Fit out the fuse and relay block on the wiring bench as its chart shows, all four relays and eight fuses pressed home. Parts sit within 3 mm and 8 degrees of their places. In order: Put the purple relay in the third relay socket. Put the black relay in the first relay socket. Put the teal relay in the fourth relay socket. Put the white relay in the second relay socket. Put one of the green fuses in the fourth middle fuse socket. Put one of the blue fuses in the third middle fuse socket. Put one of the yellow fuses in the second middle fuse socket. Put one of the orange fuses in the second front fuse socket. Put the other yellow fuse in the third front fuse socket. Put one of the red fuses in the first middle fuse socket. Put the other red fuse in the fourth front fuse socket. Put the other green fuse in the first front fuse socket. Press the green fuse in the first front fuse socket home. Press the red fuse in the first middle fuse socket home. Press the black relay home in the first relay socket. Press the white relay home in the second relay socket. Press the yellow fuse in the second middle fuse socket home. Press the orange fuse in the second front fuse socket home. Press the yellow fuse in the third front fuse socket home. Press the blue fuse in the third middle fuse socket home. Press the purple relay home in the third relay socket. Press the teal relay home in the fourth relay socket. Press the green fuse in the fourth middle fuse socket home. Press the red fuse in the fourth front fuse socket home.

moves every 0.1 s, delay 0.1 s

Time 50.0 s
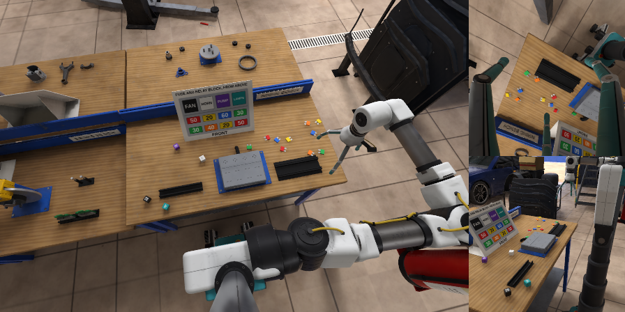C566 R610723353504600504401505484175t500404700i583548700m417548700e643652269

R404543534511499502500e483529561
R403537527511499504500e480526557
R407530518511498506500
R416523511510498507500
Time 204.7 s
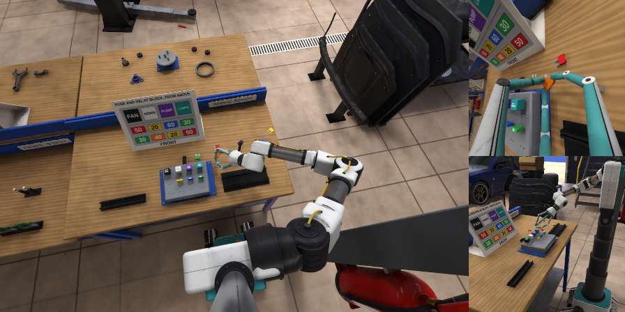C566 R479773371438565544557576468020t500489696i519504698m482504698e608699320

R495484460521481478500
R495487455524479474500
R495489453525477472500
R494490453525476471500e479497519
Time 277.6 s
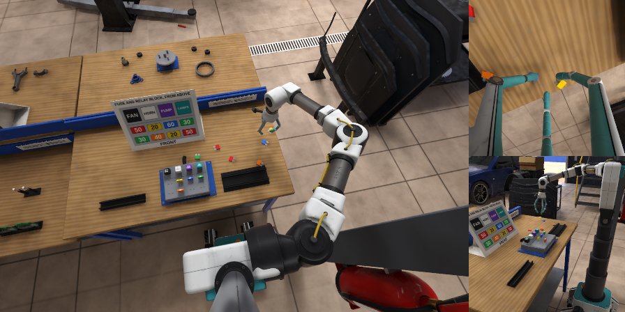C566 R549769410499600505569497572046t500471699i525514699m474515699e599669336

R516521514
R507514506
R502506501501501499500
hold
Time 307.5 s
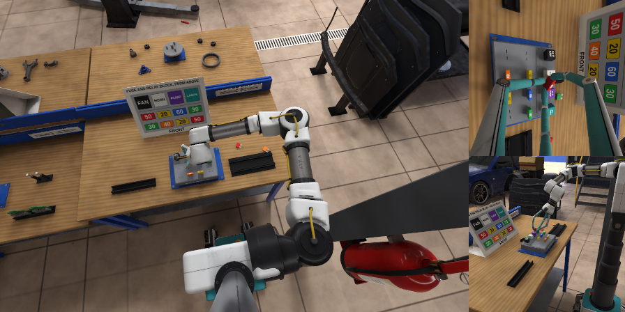C566 R445758362467586539527469591020t500489696i519505698m482504698e554666351

R465510470529483473500
R468513473525485474500
R475518478519489479500
R482520483513493485500
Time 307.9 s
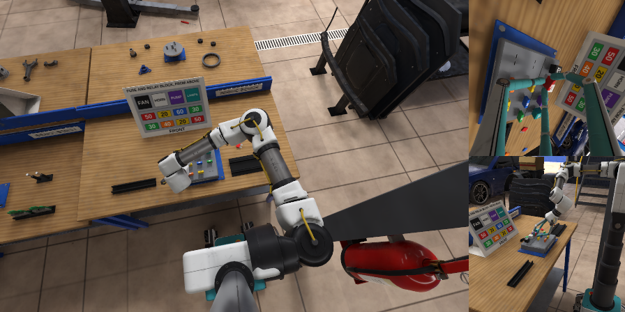C566 R435761355481578560496438578020t500489696i519505698m482504698e522662347

R490519490507496492500
R495515494
R499511497
R500507497
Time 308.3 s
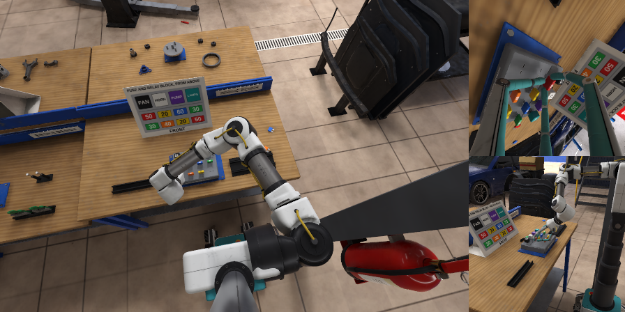C566 R433767352486574566486432572020t500489696i519505698m482504698e509665341

hold
hold
hold
hold
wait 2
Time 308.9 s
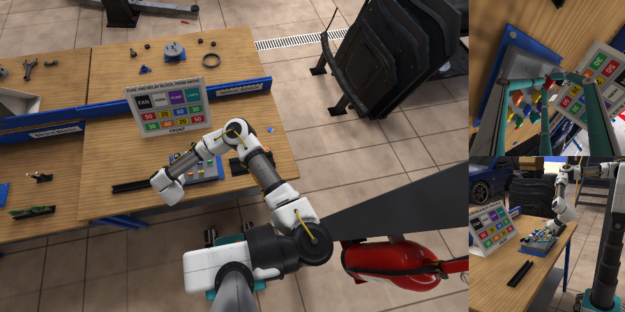C566 R432769352486574566486433572020t500489696i519505698m482504698e508667341

hold
R499502499
R498505500
R498507500
R498507500
R499507499
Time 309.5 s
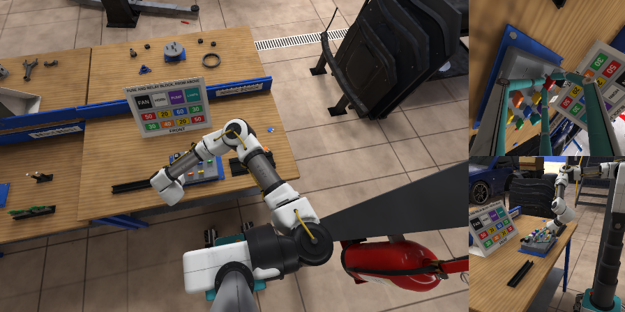C566 R432770352486574566486432572020t500489696i519505698m482504698e508668341

R499506499
R500505499
R500505499500500499500
hold
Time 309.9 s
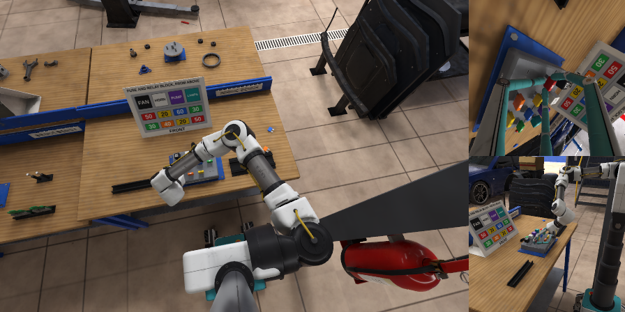C566 R432772353486574566486432572020t500489696i519506698m482506698e507669341

hold
R499500499
hold
hold
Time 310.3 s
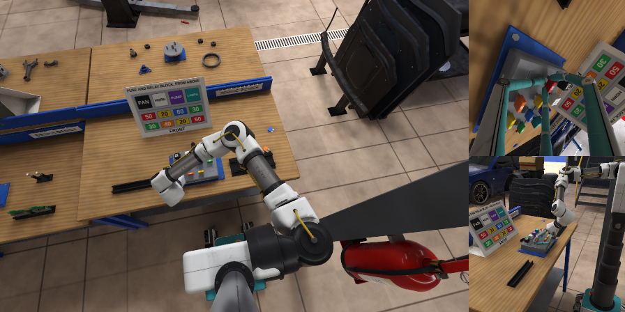C566 R432773353486574566485432572016t500489696i516504697m485504698e507669340

R500491499
R500485499
R500484499
hold
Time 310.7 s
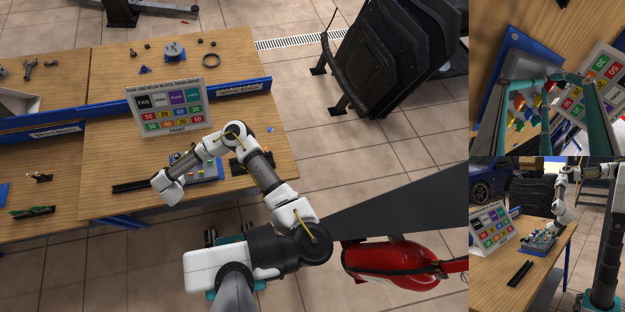C566 R432771352486574566485433572016t500489696i517504698m484503698e508668340

hold
hold
hold
R499503499
R499506498
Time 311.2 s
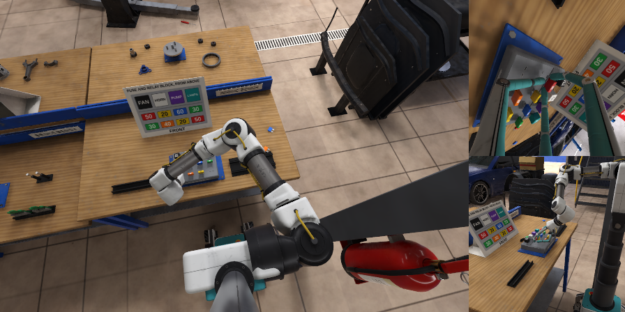C566 R432769352486574566485433572019t500489696i518504698m482504698e508666341

R499506498
hold
hold
hold
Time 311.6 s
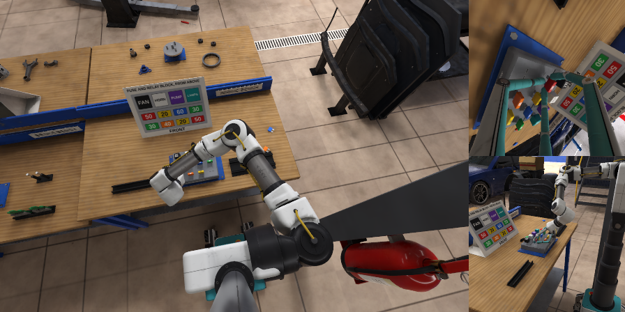C566 R432770352486574566485433572019t500489696i519504698m482504698e507668340

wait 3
R499498500495500498500
R499497500490500497500
R499499501490500497500
R500502500494500498500
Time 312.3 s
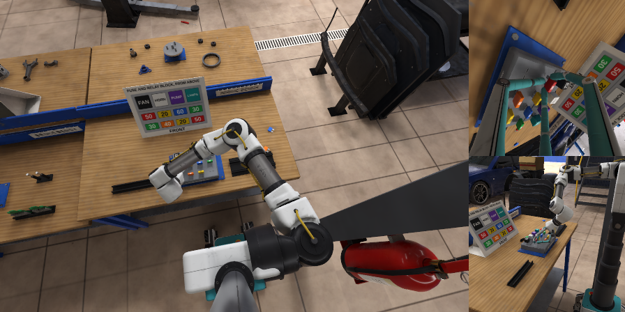C566 R432770352488578561484437576019t500489696i519504698m482504698e509667341

R499505499
R499505498
R499506499
R499505499
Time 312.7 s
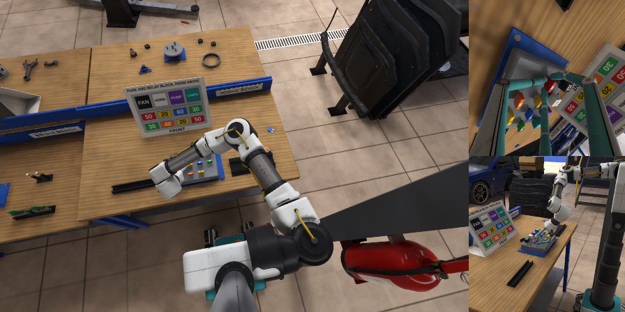C566 R432772352489580559483440578019t500489696i519504698m482504698e510668341

R499504499
R499503499
hold
R500502500
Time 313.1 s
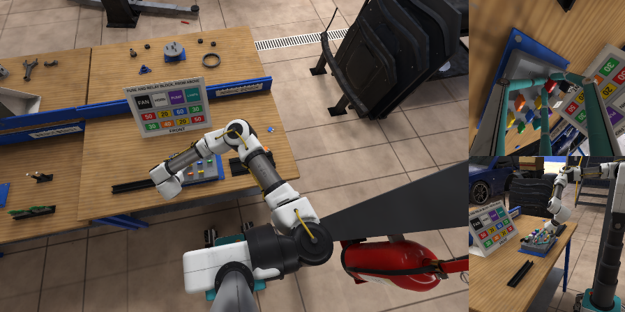C566 R432773352489580559483440578019t500489696i518504698m481504698e509669341

hold
hold
hold
R500502499
R500503498m514498496
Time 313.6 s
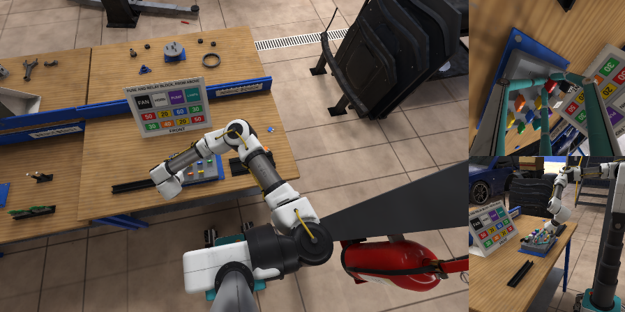C566 R432773352489580559483440578019t500489696i518504698m482504698e509669341

R500504498t500495501i491501498m509501497
R500504497t500487503i500506500m500506500
R500503497t500481504i507509501m494510501
R500501497t500479505i508508501m493509501
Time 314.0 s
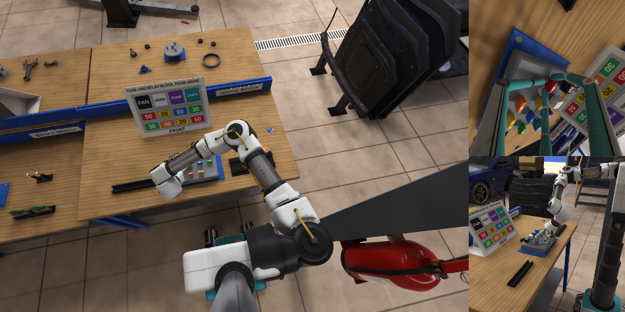C566 R432774352489580559483440578021t500490695i519507698m481507698e509669341

R500497497t500475505i507506501m494506501
R500494497t500473505i502502500m497502500
R500490497t500471505m499500500
R500487498t500473505m500499500
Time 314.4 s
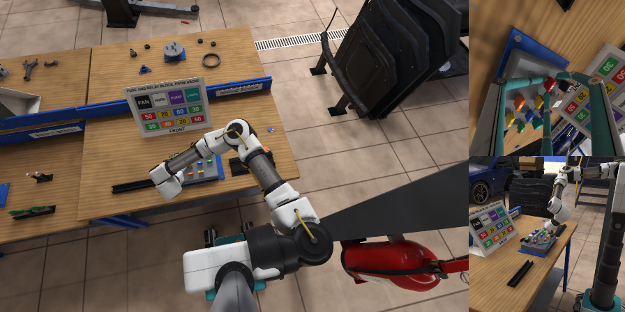C566 R432772352489580559484440578041t500481696i527516699m474516700e509668342

R500483499t500476504
R501480500499501500500t500490502
R508480503498506504500t500508499i495497499m506497499
R515481507497512508500t500520496i489494497m511494497
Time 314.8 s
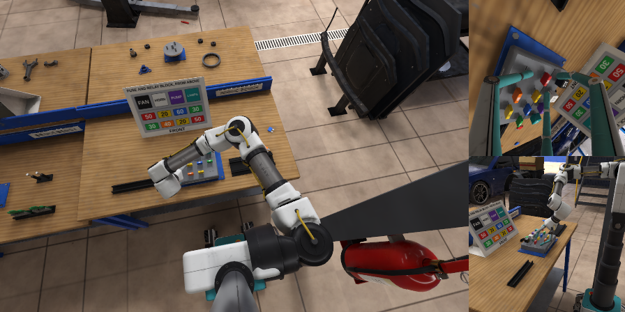C566 R432767352489580558483440579056t500457701i526515699m474515699e510665342

R521486510495521514500t500520495i486492496m515492495
R523490511493529519500t500499501i505503502m495503502
R522493512491535522500m490506503
R523494512491538523500
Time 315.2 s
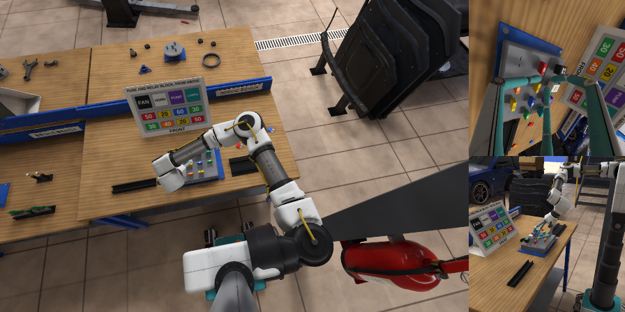C566 R438762355489582556507444583026t500478697i516510697m484509697e519664346

R523495514491539523500
R524496514491540523500
R524496514491541523500
R525497513491542523500
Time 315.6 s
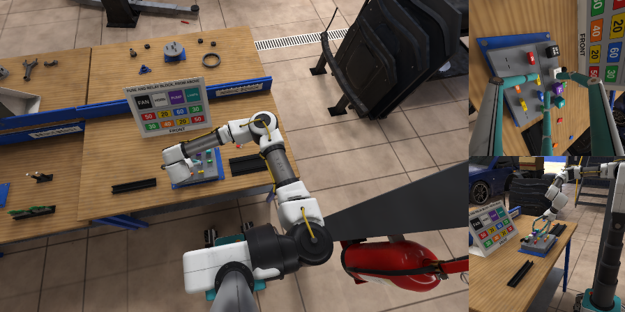C566 R446761359491585552555461574046t500471700i525515700m475515699e532669349

R525497513491542522500
R525498513491542521500
R525499513491542520500
R525499513491543519500
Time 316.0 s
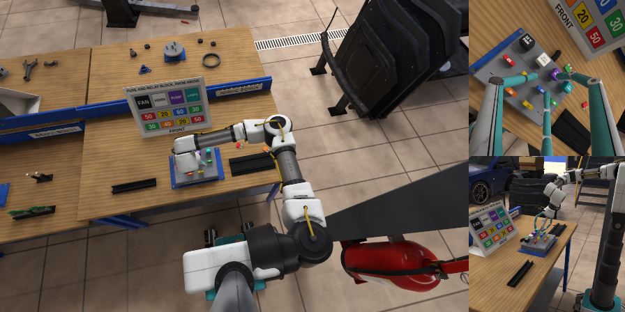C566 R454761363492588546590487541046t500471700i525515700m475515699e544676349

R525500512491543518500
R525500513491543518500
R525500513492544517500
R524500513492544516500
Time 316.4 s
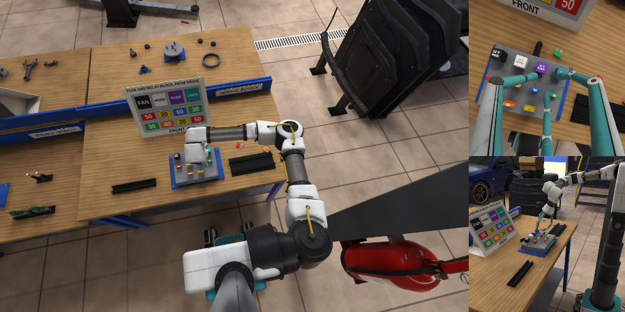C566 R462761367494592540599510493046t500471700i525515700m475515699e555682348

R524500513492544515500
R523501514492544515500
R524502514492545514500
R524501514492545514500
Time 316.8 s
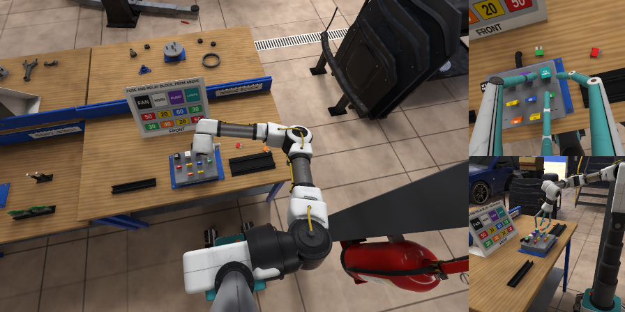C566 R470762371495594533580524445046t500471700i525515700m475515699e563688346

R525501514492546513500
R526501514493546512500
R525502514493546511500
R525503513493546510500
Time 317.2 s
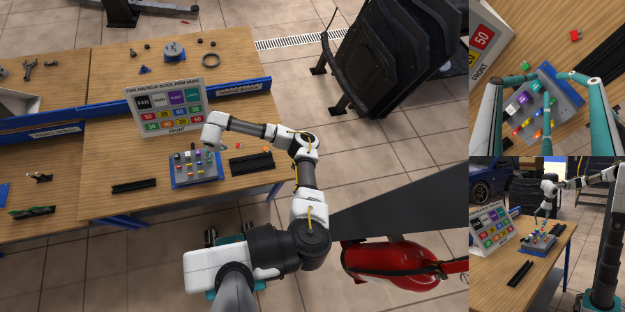C566 R479763376496596527537526411046t500471700i525515700m475515699e570693342

R525504513493546509500
R525504514493546509500
R525504514493546508500
R525505514493547508500
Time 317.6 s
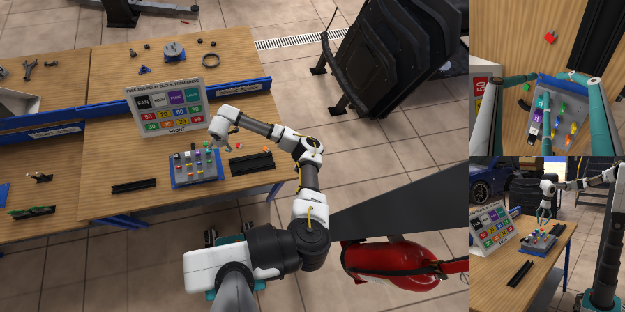C566 R487764380497598520484519403046t500471700i525515700m475515699e574697340

R524506512493547507500
R524507512493547506500
R524507512494547505500
R524507512494547504500
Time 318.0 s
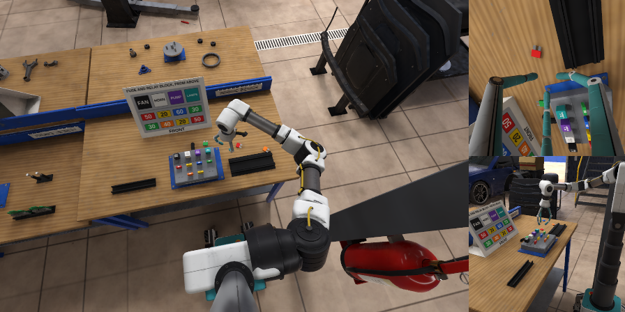C566 R495766384498599513436508424046t500471700i525515700m475515699e577700337

R523508512494547503500
R522509512494547503500
R521512512494547502500
R520515511494547501500
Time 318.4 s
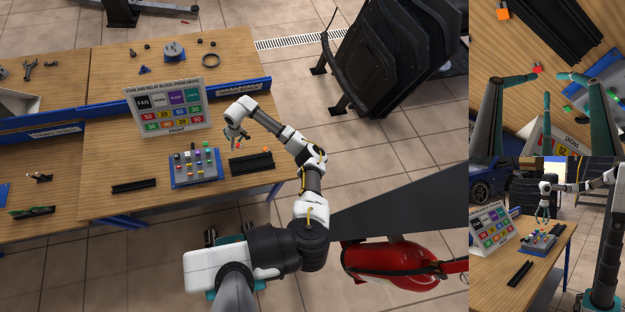C566 R503769388499600507405501468046t500471700i525515700m475515699e579703335

R517516510495543501500
R514517508496537500500
R510517505498527500500
R506516503499517499500
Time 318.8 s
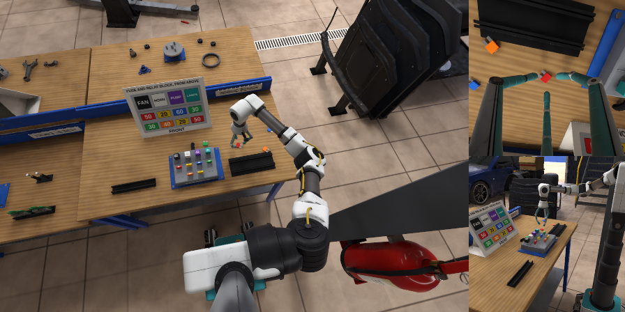C566 R509775392499600500402499517046t500471700i525515700m475515699e578706333

R503511501
R500505500500503500500
R500501499500501500500
hold
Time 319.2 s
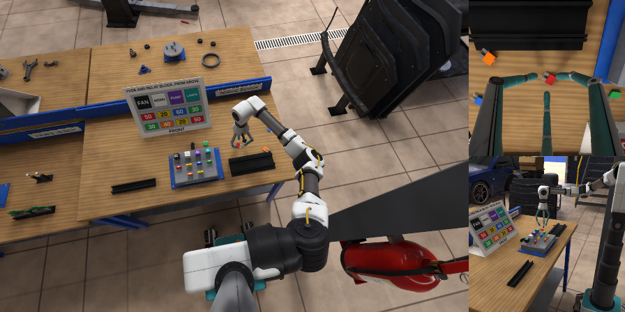C566 R511779393499600499405500532046t500471700i525515700m475515699e577708332

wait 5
R498498499
hold
hold
R498503498500499500500
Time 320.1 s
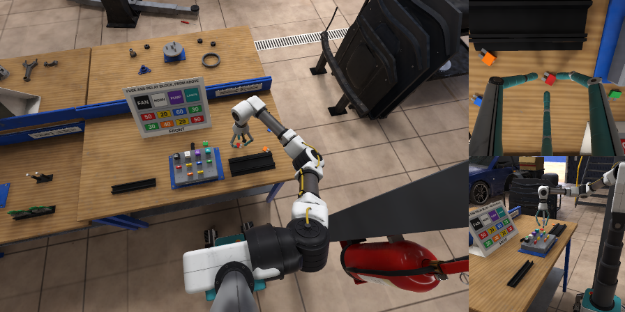C566 R511779393499600499405500532046t500471700i525515700m475515699e577708332

R498508498500498500500
R498514499500497500500
R498517500
R498516500
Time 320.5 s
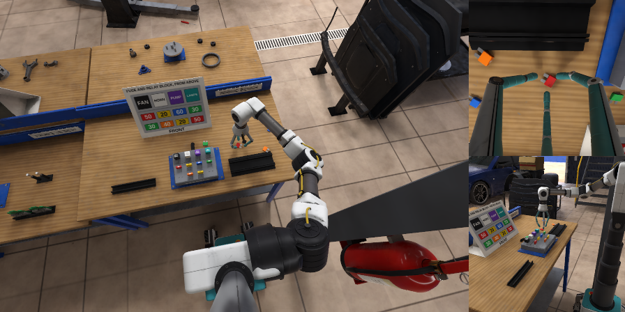C566 R511782393499600499405500530046t500471700i525515700m475515699e577709332

R499514499t500504500i497498500m502499500
R500509498t500509500i493496500m507496500
R500506498t500503500i499499500m501499500
R500503498t500506498i493496498m507496498
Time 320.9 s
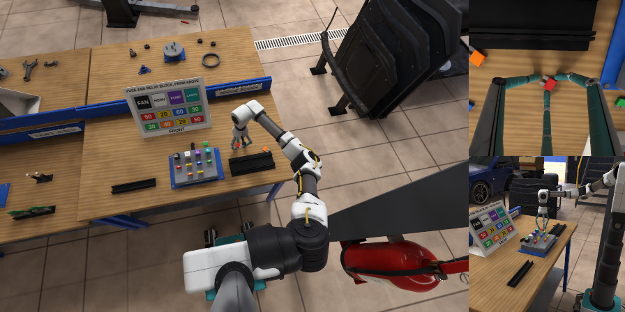C566 R510787393499600499404500530035t500476700i521512700m479512699e575710331

Rt500511497i487493496m512493496
R499503498t500514496i483490495m516491495
hold
Rt500504499
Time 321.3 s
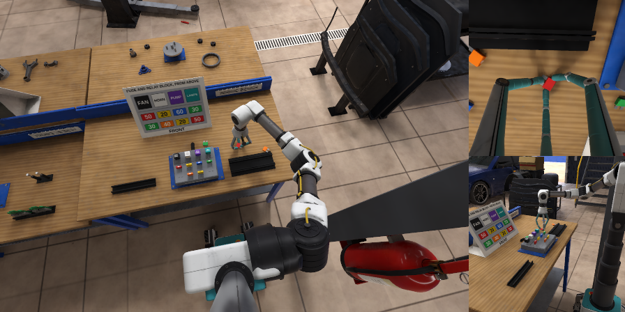C566 R510787393499600499404499529021t500489696i518508698m481507698e575711331

Rt500501500i486495496
R501500499
R500497499
R501492498
R500487498
R500488498
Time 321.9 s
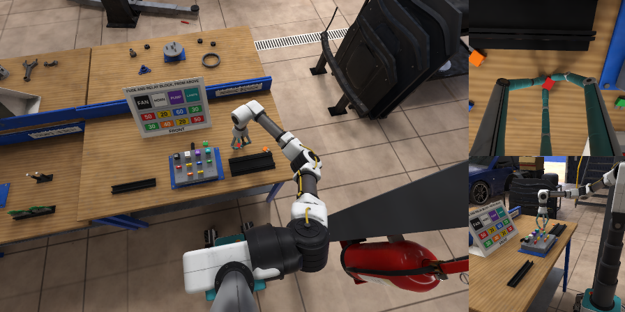C566 R510787393499600499404499529021t500489696i518507698m481507698e576710331

R499492498i485497496
hold
hold
hold
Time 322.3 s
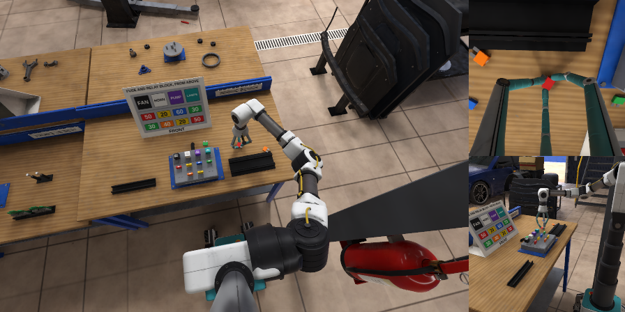C566 R510784393499600499404499529021t500489696i518507698m481507698e576710332

R502499504500496500500
R505500509500490500500
R507500514500480500500
R507500515500472500500
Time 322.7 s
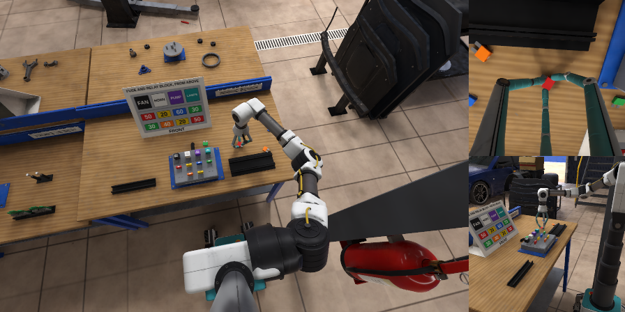C566 R512784394499600499403500523021t500489696i518507698m481506698e576709332

R506500515501468500500
R506501514501469500500
R506502513501476500500t500502499
R505504511500485500500
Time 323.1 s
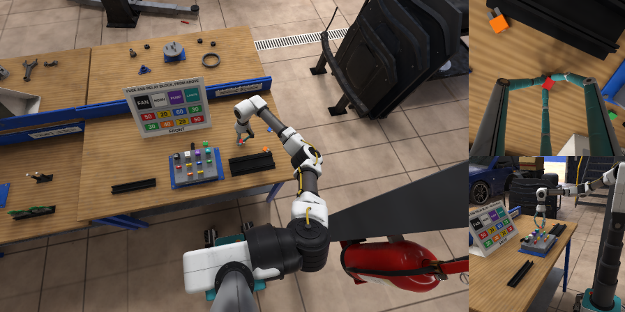C566 R514785400499600499401499489021t500489696i518507698m481506698e575706334

R503505507500493500500m514497497
R501504503500497500500i489498497m511498498
R499501500t500501500i496499499m504499499
R499498499t500499500i501500500m500500499
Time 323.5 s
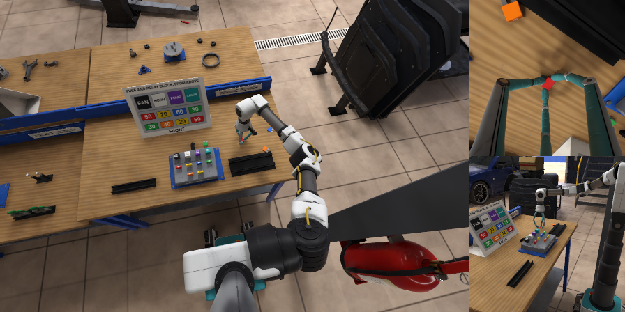C566 R515787402499600499402499480021t500489696i518507698m481507698e574705335

R499496498t500498500i501501500m499501499
R500495498t500498500i501501500m499501500
R500491498t500497500i501501500m498501500
R499486499501500499500t500492501i504503500m495503500
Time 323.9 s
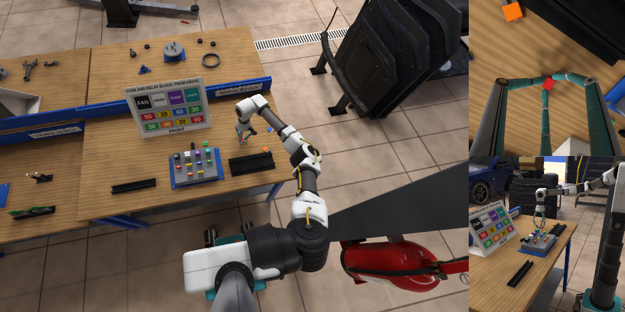C566 R515786402500600499402499480025t500487696i520508699m479508698e574705335

R496482498502500492500t500488503i505505501m495506501
R493482497503500484500t500489503i504505501
R488484496505500474500t500493502m499503501
R484487496507500466500i500502500
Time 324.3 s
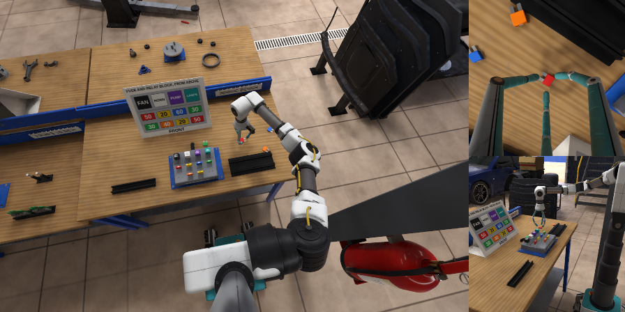C566 R514781402509600501403509480043t500473699i525513699m474513699e572703337

R480491495508500459500t500498500i500501500m500501500e420473521
R479495495509501456500e402469516
R480496496510501458500e395472506
R483498497509500463500e396482491
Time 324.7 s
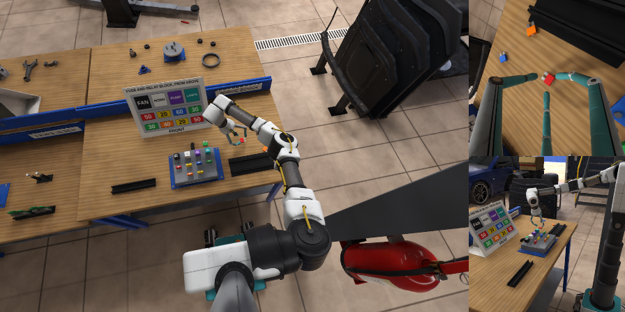C566 R512779401551585508417552482046t500471699i525514699m474514699e549695343

R487501497507500474500e415493483
R490503497505500484500e438500482
R495503498503500492500e465502487
Re483503493
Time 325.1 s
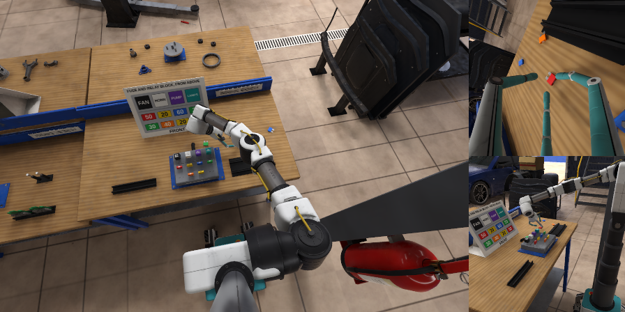C566 R511779401574566514436575487046t500471699i525514699m474514699e522691340

hold
hold
R499499498
hold
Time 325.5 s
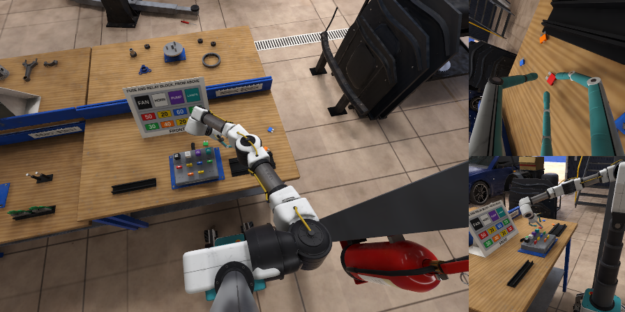C566 R510779401575564514437577488046t500471699i525514699m474514699e518691339

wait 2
R508503499
R516508501
R521513502
R518515502
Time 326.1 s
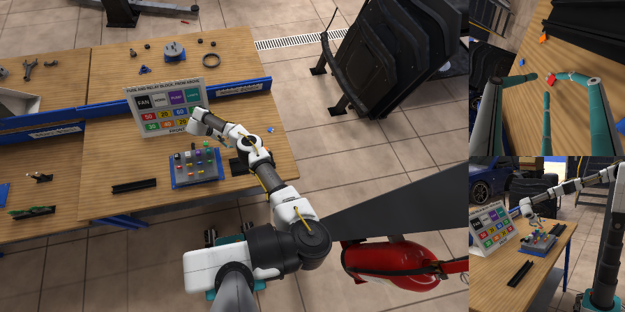C566 R512780401575564515437577488046t500471699i525514699m474514699e520692339

R511514500
R504512499t500502500i498499500m502499500
R500508499t500508500i493496500m507497500
R499505499t500511500i490496500m510496500
